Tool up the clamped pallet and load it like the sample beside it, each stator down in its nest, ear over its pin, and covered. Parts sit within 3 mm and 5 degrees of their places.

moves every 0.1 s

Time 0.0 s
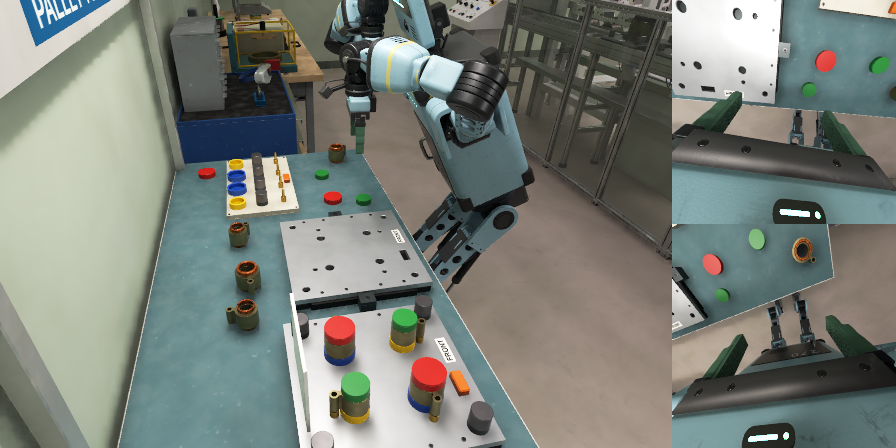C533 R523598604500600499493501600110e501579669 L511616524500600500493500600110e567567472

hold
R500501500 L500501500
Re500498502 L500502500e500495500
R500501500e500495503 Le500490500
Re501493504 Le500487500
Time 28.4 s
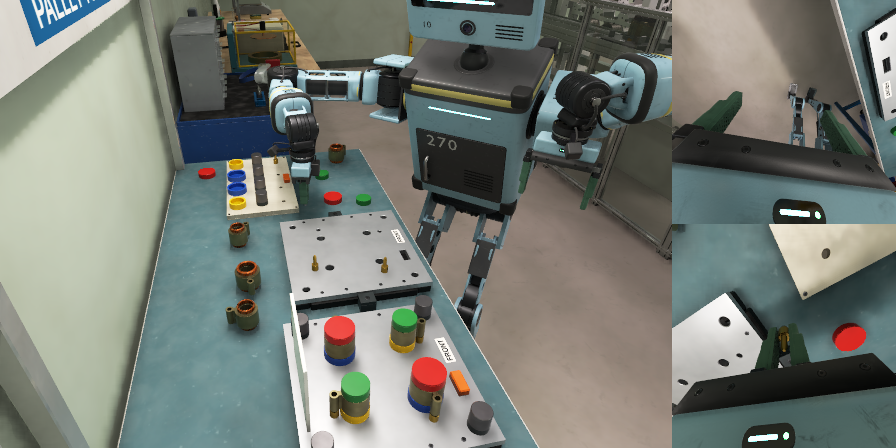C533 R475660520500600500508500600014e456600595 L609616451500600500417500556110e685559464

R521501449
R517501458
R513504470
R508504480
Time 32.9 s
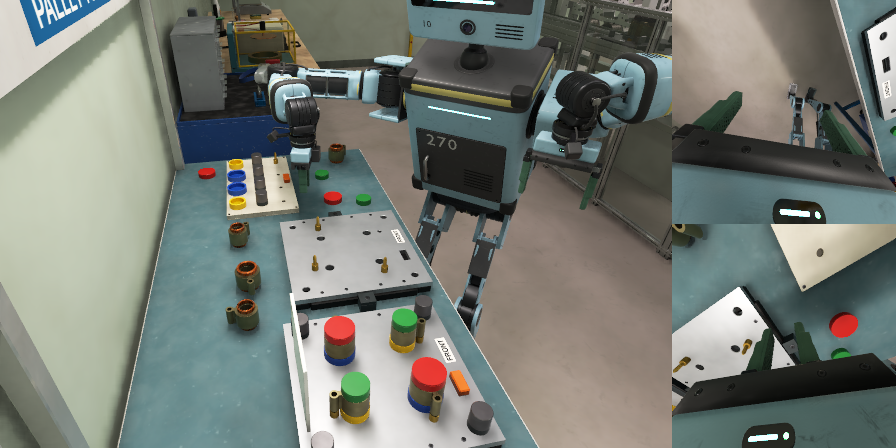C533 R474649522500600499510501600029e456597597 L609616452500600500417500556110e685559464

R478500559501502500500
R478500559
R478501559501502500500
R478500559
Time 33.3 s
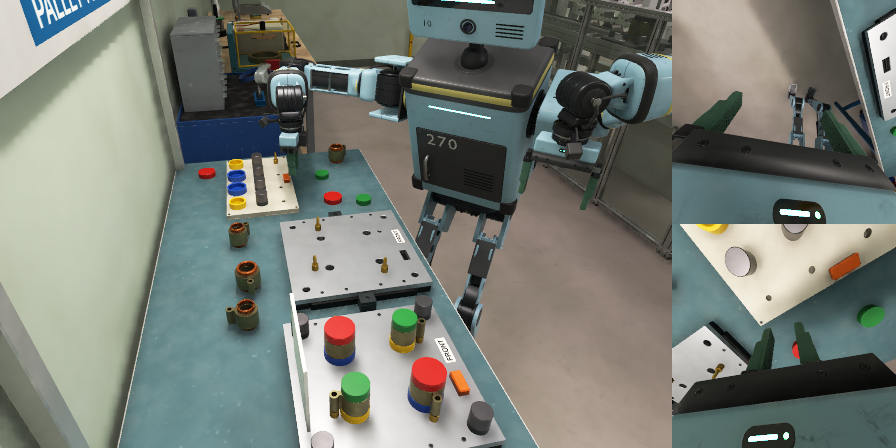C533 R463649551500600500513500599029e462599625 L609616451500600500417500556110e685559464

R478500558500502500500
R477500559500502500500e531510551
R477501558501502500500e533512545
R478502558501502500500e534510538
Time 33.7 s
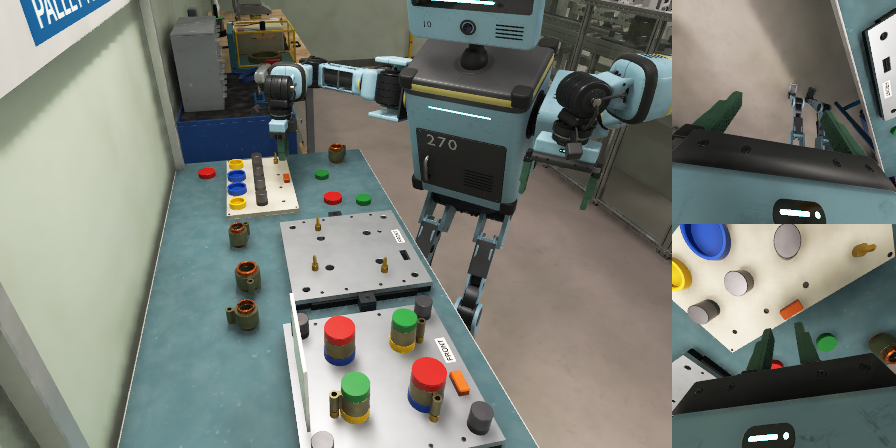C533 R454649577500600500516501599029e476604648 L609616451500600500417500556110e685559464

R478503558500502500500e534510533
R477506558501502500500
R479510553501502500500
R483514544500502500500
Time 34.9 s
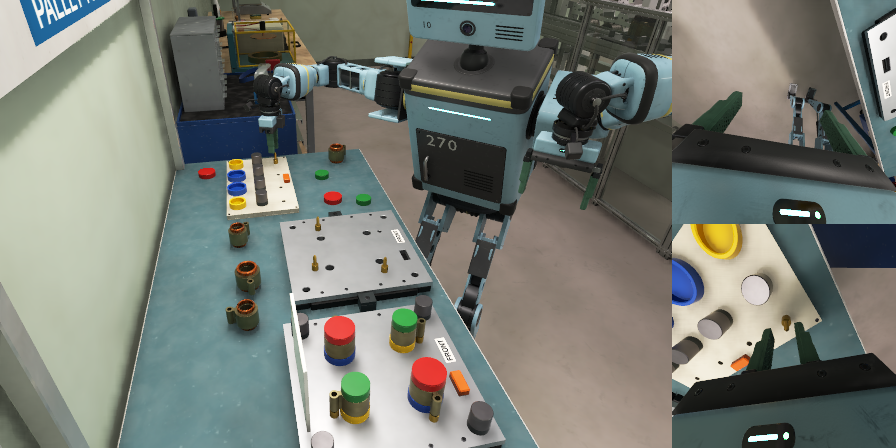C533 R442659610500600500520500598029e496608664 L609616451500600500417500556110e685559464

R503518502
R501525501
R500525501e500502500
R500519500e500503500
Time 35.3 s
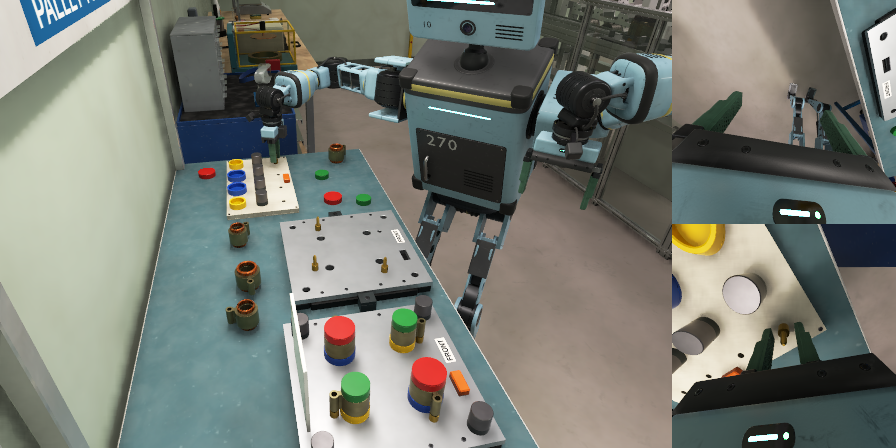C533 R443668610500600501520499598029e497608664 L609616451500600500417500556110e685559464

R500510499e500502500
hold
hold
hold
R500500500500500500470
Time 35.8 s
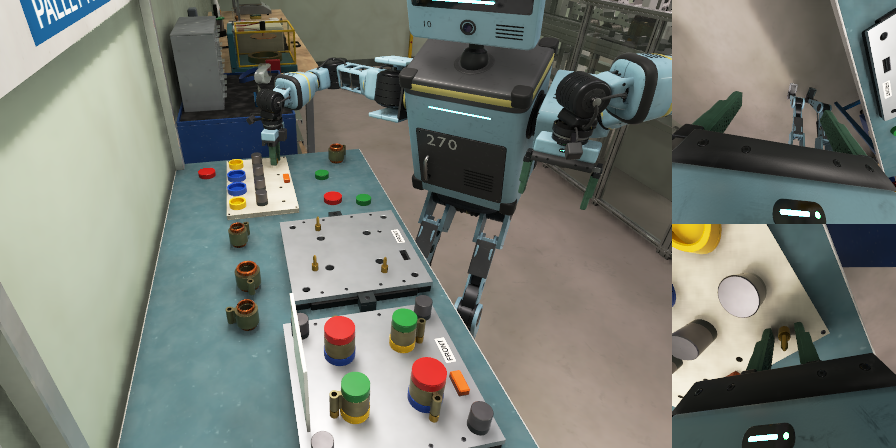C533 R443671610500600500520500598029e497609664 L609616451500600500417500556110e685559464

hold
hold
hold
R500499500
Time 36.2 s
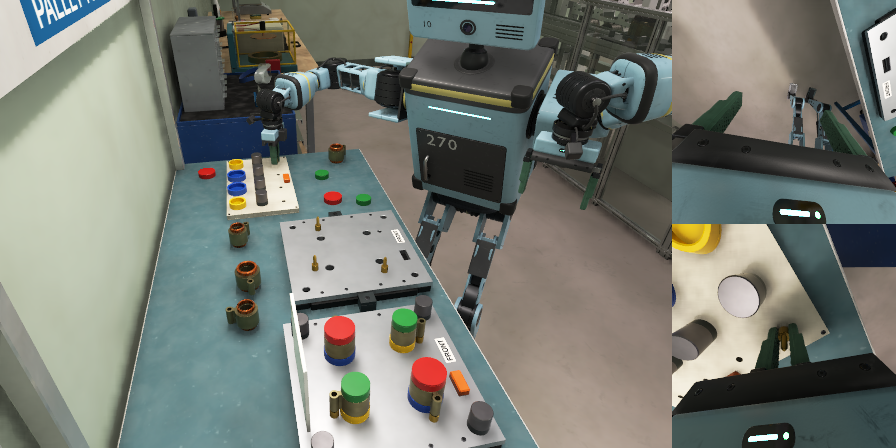C533 R443671610500600500520500598014e497609664 L609616451500600500417500556110e685559464

R500492500
R501485499
R504478494
R508476485
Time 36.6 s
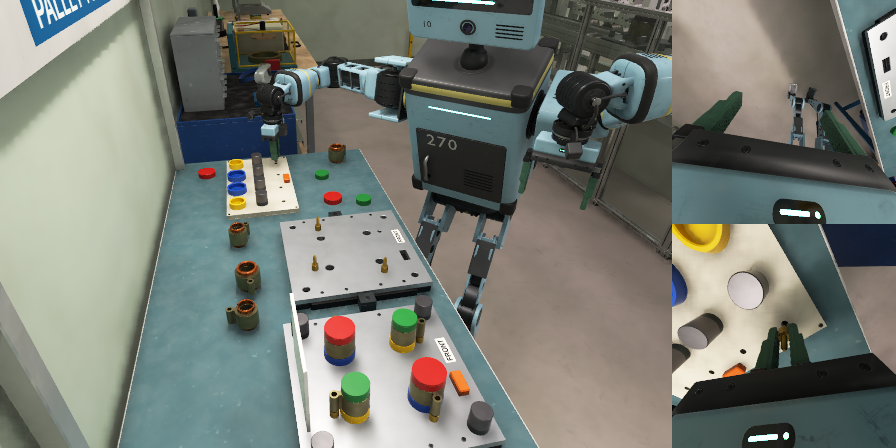C533 R443665609500600500520500598014e497608665 L609616451500600500417500556110e685559464

R518483467e488500493
R527492452e479501486
R531497446e473498481
R532499445e469495476
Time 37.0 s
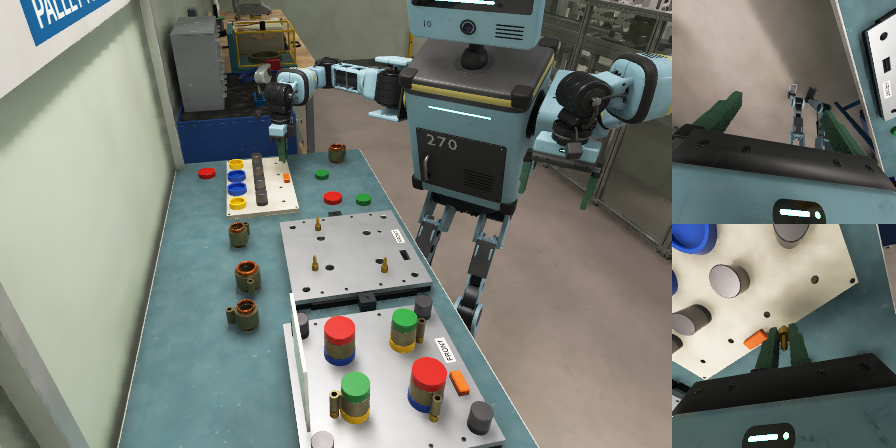C533 R454660590499600501520499598014e488607659 L609616451500600500417500556110e685559464

R533500445e465495470
R535500446
R535500447
R536500447
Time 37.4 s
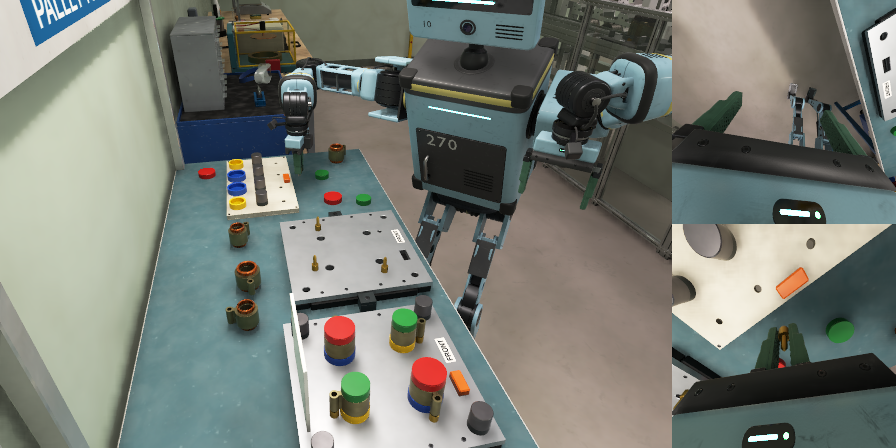C533 R468660566499600501520499598014e472604643 L609616451500600500417500556110e685559464

R536500448
R536500448
R537500449e475489433
R538499449e481488430
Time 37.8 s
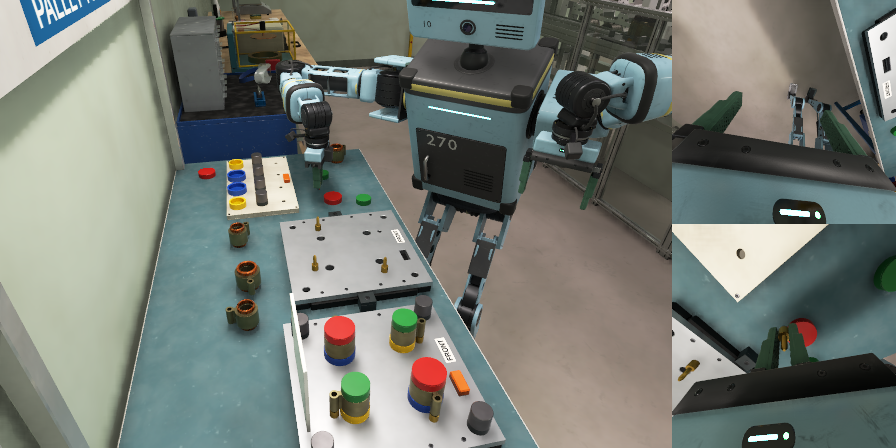C533 R482660546499600501520500598014e459599616 L609616451500600500417500556110e685559464

R538499450e488490428
R539501451e496493426
R540500450e503495426
R540499451e510496429
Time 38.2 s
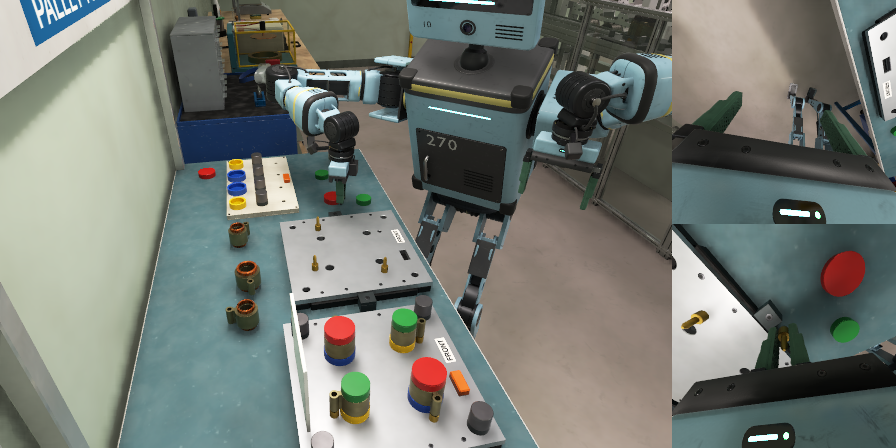C533 R501660521499600501520500598014e457596583 L609616451500600500417500556110e685559464

R541500452e516497432
R540501455e521499437
R535501461
R528503470
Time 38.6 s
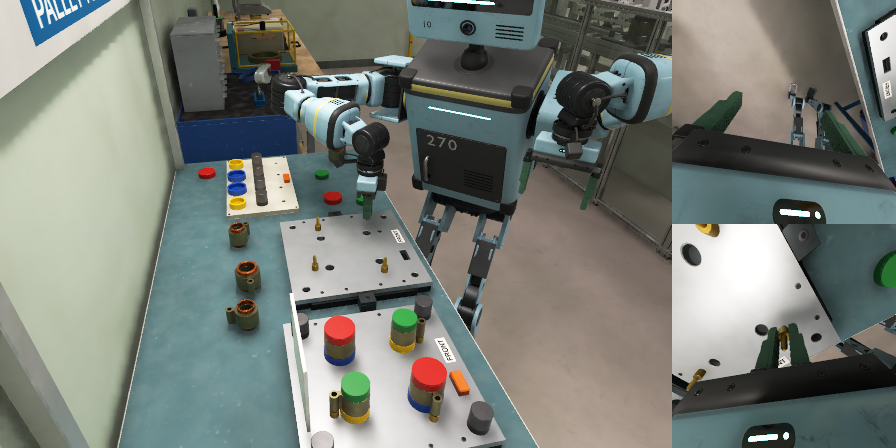C533 R519660502500600501520499598014e465595556 L609616451500600500417500556110e685559464

R518504480
R511505488
R505503494
hold
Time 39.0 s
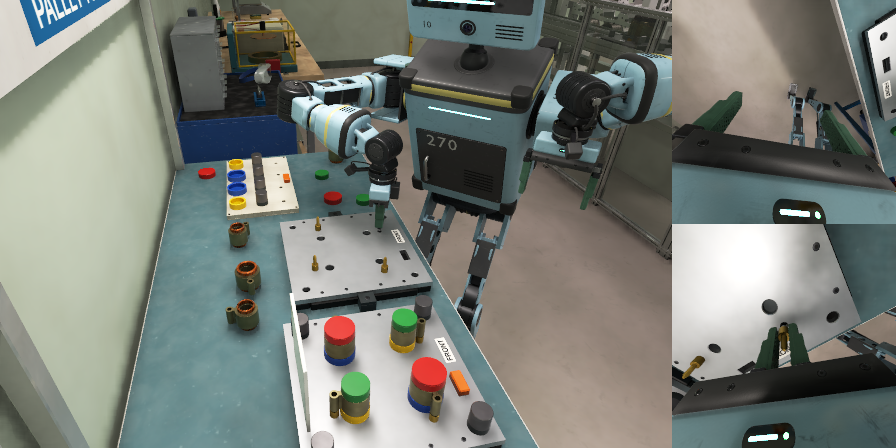C533 R525662496500600500520500598014e469597548 L609616451500600500417500556110e685559464

hold
hold
R500501500
R501502500
R501504500
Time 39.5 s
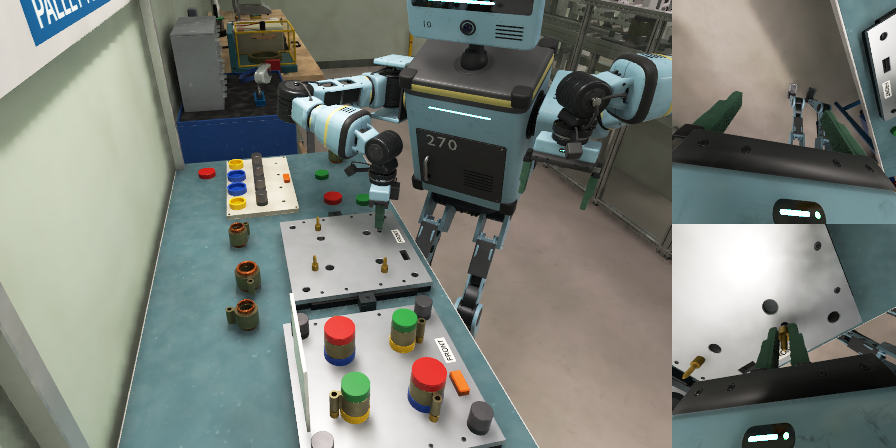C533 R525662496500600500520500598014e469597548 L609616451500600500417500556110e685559464

R501505500
R500504500
R500504500
R500505500
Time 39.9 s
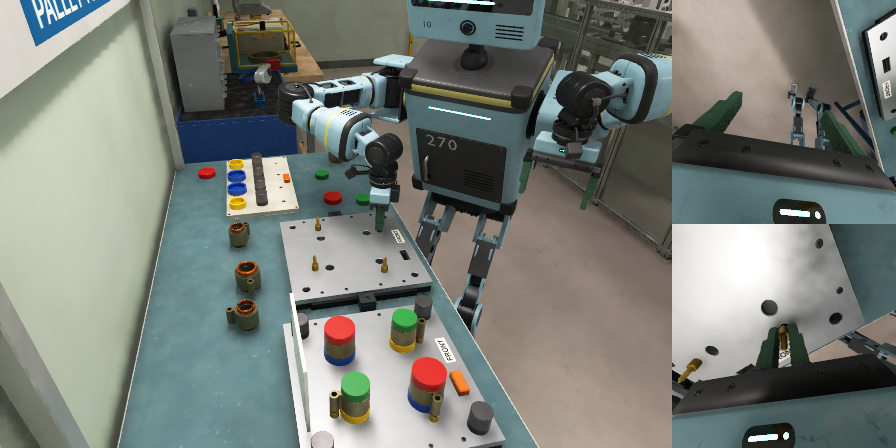C533 R525664496500600500520500598014e469598548 L609616451500600500417500556110e685559464

R500505500
R500504500
R500504500
R500504500
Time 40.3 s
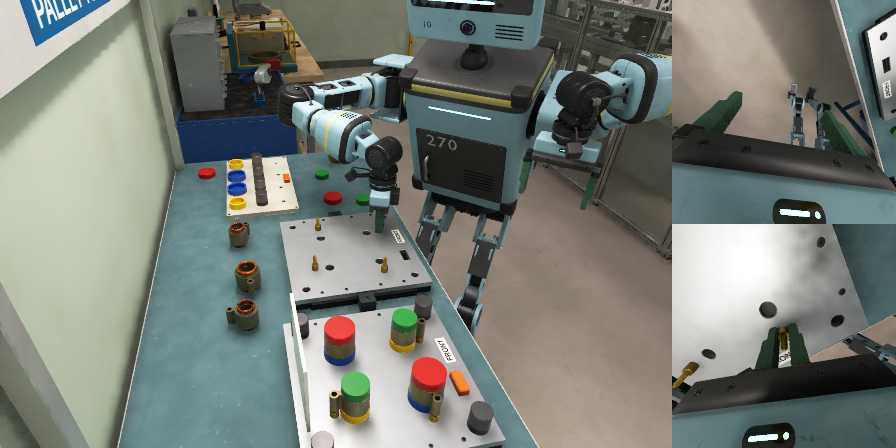C533 R525666496500600500520500598014e469599548 L609616451500600500417500556110e685559464

hold
hold
R500501500500500500540
R500501500500500500540
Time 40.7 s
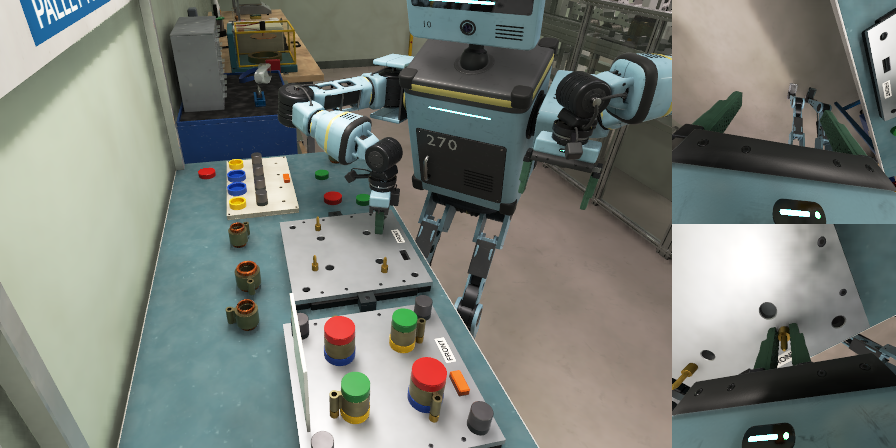C533 R525667496500600500520500598024e469599548 L609616451500600500417500556110e685559464

R500501500500500500540
R500500500500500500527
hold
hold
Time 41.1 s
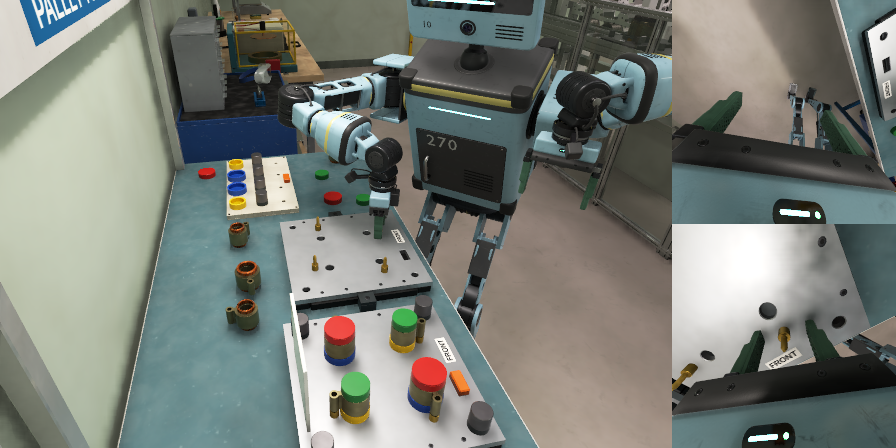C533 R525667496500600500520500598058e469599548 L609616451500600500417500556110e685559464

R500496500
R500490500
R496485505
R488485514500498500500
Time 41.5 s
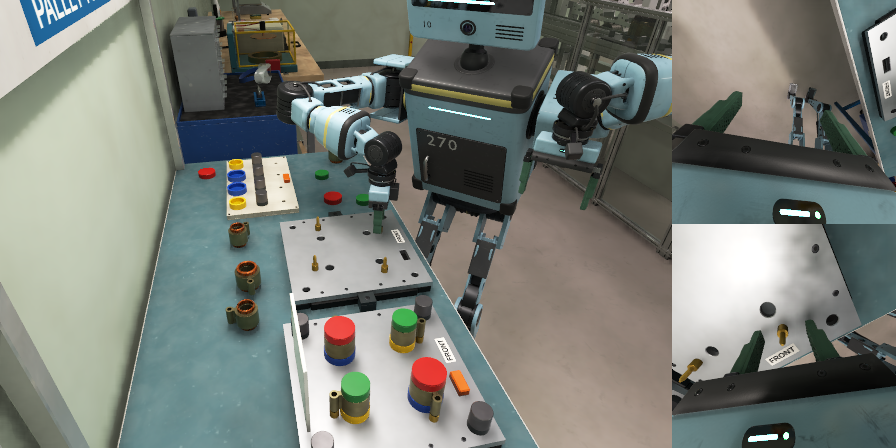C533 R524662497500600500520500598058e469598549 L609616451500600500417500556110e685559464

R477489526500496500500e483490532
R468494538500495500500
R463497544500495500500
R462499545500495500500
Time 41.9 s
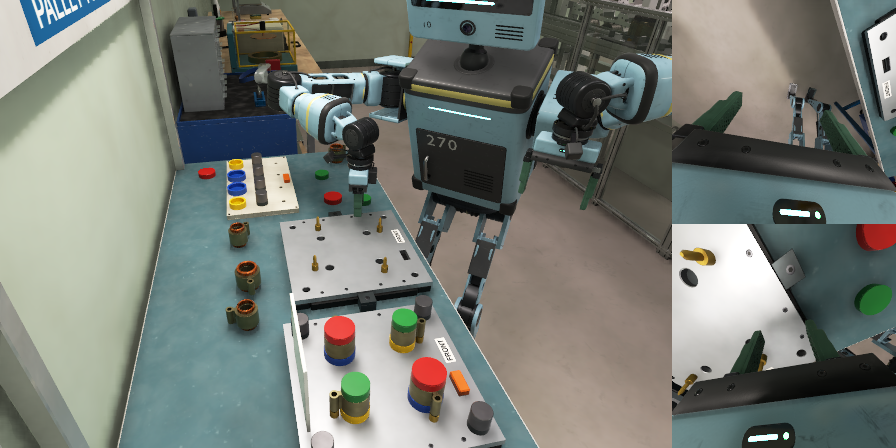C533 R512660511500600499514501599058e460595568 L609616451500600500417500556110e685559464

R462500545501494500500
R462500545501494500500e493502566
R462500544500494500500e499502568
R462500544500495500500
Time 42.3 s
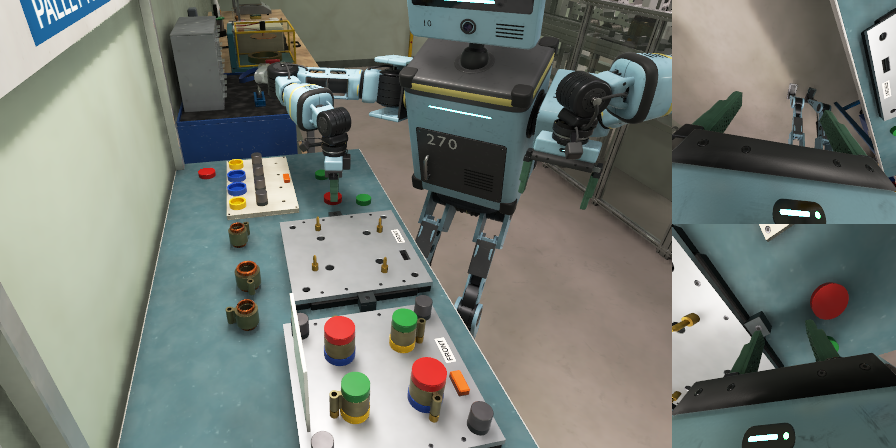C533 R493660534500600499503501600058e456597598 L609616451500600500417500556110e685559464

R461501545501495500500
R462500544501494500500
R462500544500494501500
R462500544500495501500
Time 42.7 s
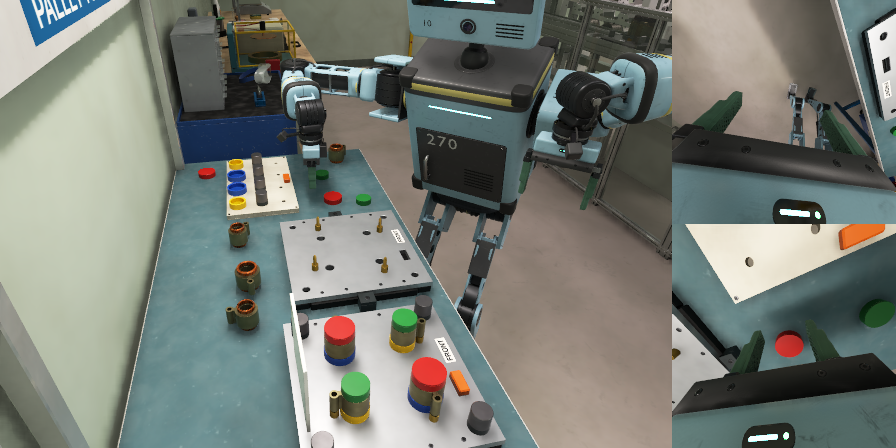C533 R476660553500600499495501600058e463601627 L609616451500600500417500556110e685559464

R461500545501495500500
R462501544501494500500e528509543
R466502539500494501500e524509534
R471503532500494501500e519508526
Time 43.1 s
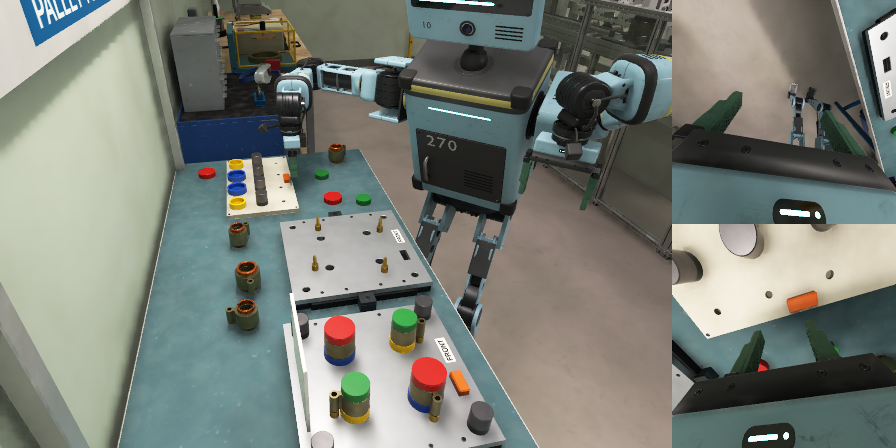C533 R460660572500600499487501599058e475604646 L609616451500600500417500556110e685559464

R479504524500495500500e514504515
R487506516501496500500e508502508
R492505508
R497502502500499501500
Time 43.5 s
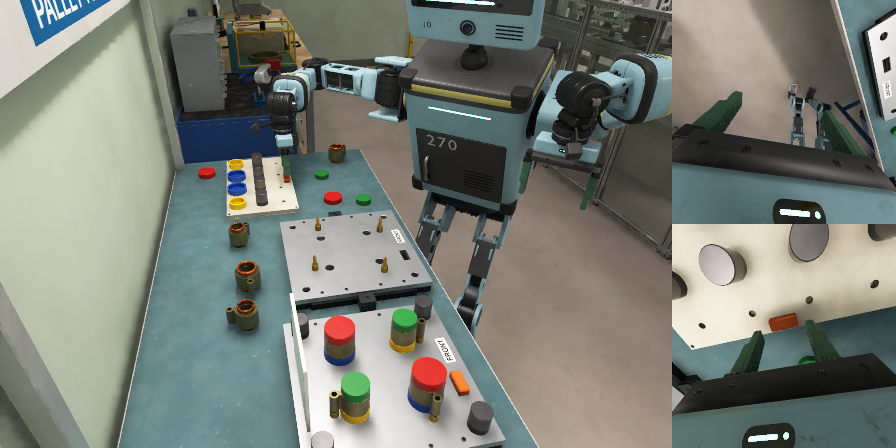C533 R455662578500600500482500598058e479606651 L609616451500600500417500556110e685559464

R500500500
hold
hold
R499510500
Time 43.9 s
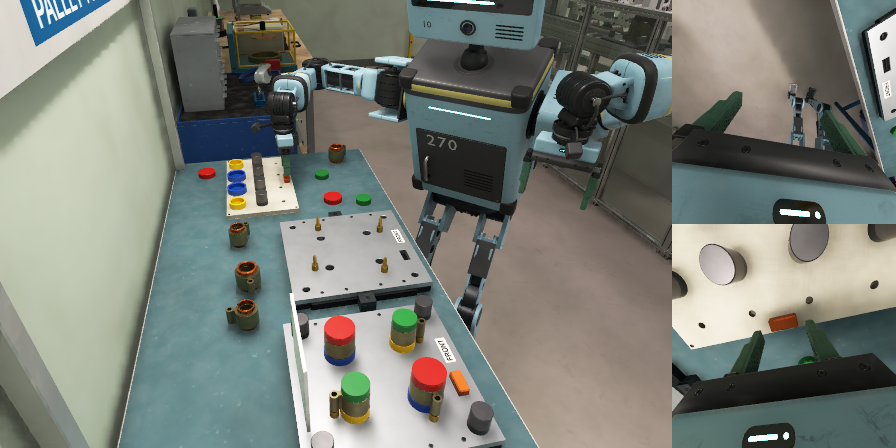C533 R455663578499600500481500598058e480606651 L609616451500600500417500556110e685559464

R499520499
R500521500
R500514500
R500508500
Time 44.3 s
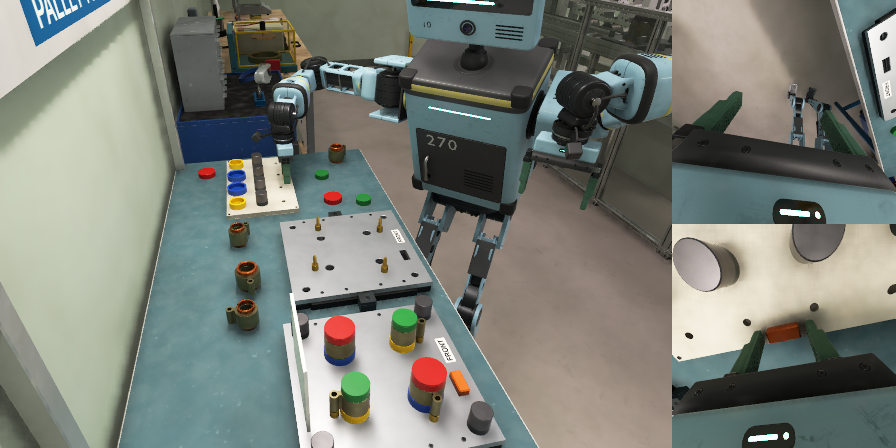C533 R455670578500600500482500598058e479605650 L609616451500600500417500556110e685559464

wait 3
R500500500500500500460
R500500500500500500460
R500500500500500500460
hold
hold
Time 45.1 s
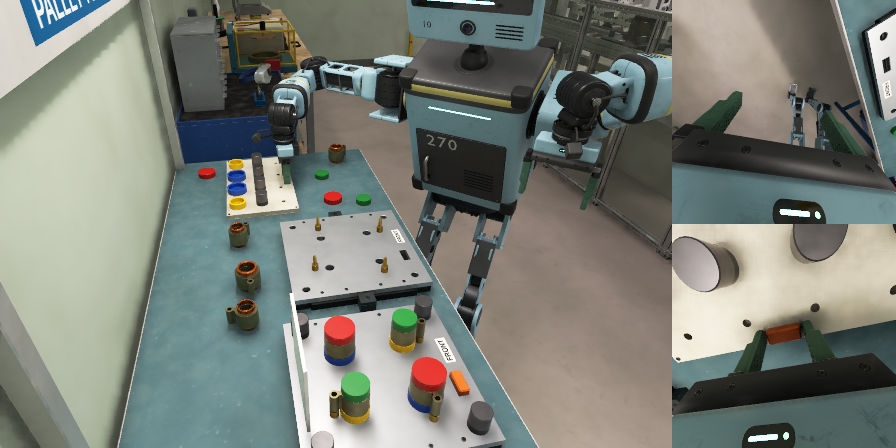C533 R455671578499600500482500598052e479605650 L609616451500600500417500556110e685559464

R500500500500500500460
R500500500500500500490
R500500500500500500490
R500496500500500500490
R500489500
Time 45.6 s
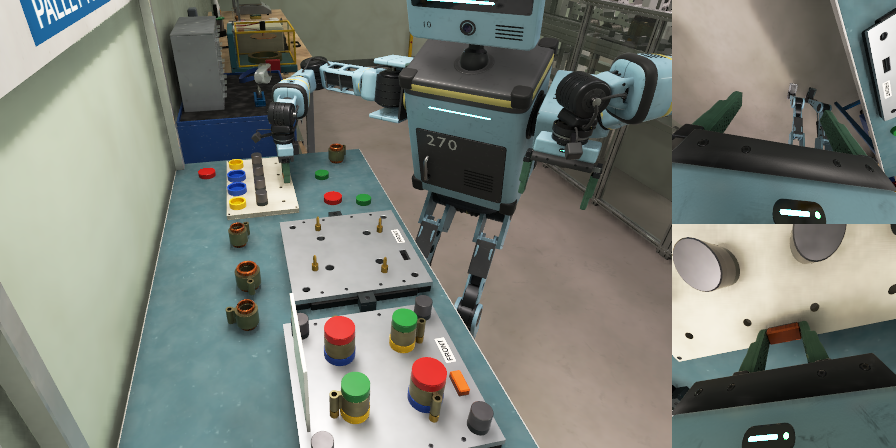C533 R455670578499600500482500598043e479605650 L609616451500600500417500556110e685559464

R502480497
R506473493
R513469483
R523470470
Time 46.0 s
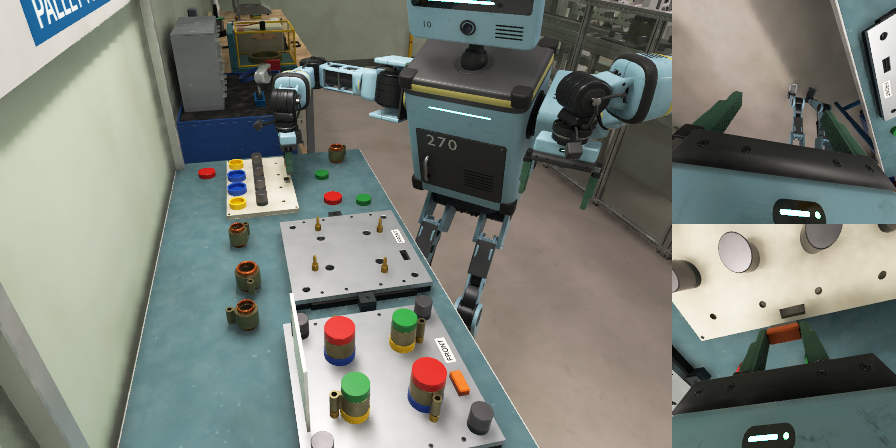C533 R459657572499600500482500598043e477604649 L609616452500600500417500556110e685559464

R531476460
R534482456
R535487455
R536490454e473488447
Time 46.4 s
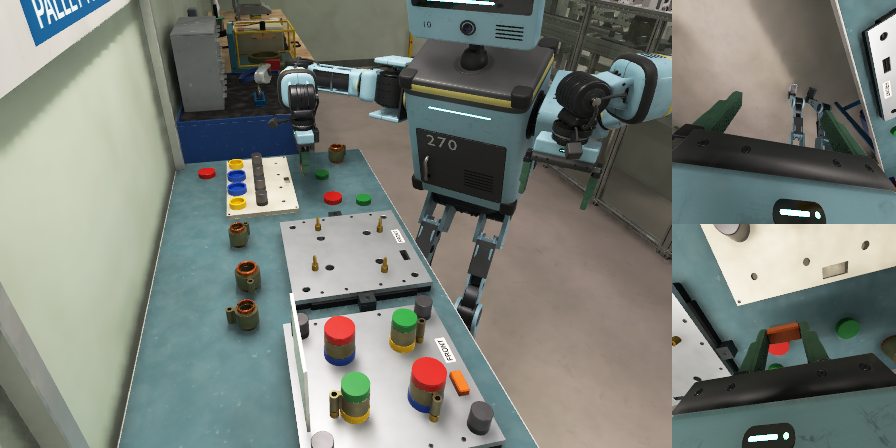C533 R474650553499600500482500598043e465601632 L609616451500600500417500556110e685559464

R537493453e476484443
R536496453500500499500
R536499454
R537499453
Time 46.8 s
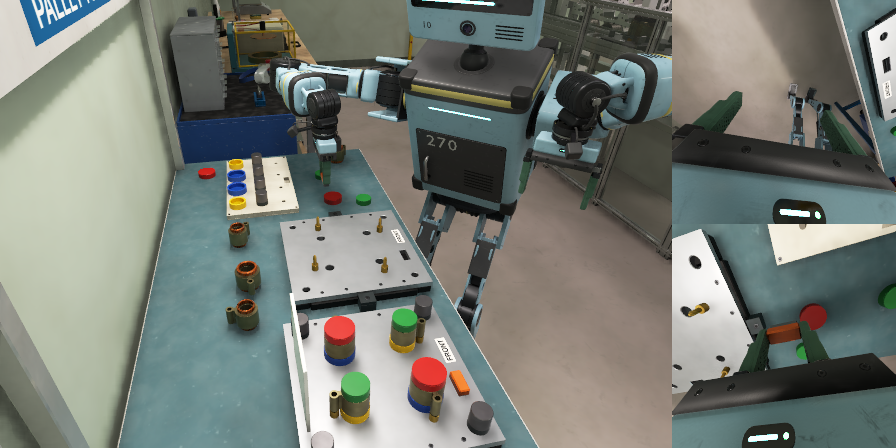C533 R488648535500600501482499598043e457594605 L609616451500600500417500556110e685559464

R537500453
R536500453e504489436
R536500453
R536500453
